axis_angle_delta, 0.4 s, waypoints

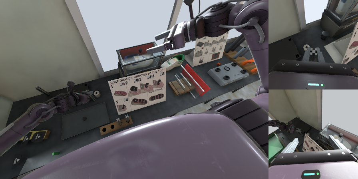R 449 -242 1378, 56 63 -54, 72 -69 -7, 110. L 532 148 1062, 60 -42 -67, -57 -82 0, 20. Base. Camera 119 -25 1625, 49 -19 -85, -35 -94 0

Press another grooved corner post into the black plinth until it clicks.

right position: 0.0 0.0 0.0; rotation: -0.46 -0.87 0.18 0.1
left position: 9.6 6.0 -0.9; rotation: 0.01 -0.01 1.00 27.8; gripper: 0.0
base: 0.0 0.0 0.0
